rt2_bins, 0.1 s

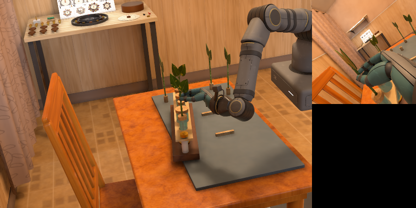R 570 154 213, 97 -24 -7, -24 -97 1, 2, tips 12 33 104, 18 48 105, 3 48 105. Base. Camera 752 1483 845, -6 -90 -43, -99 12 -11

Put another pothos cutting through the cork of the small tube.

0 128 128 123 128 128 128 255 128 128 128 128 128 128 128 128 128 128 128 128
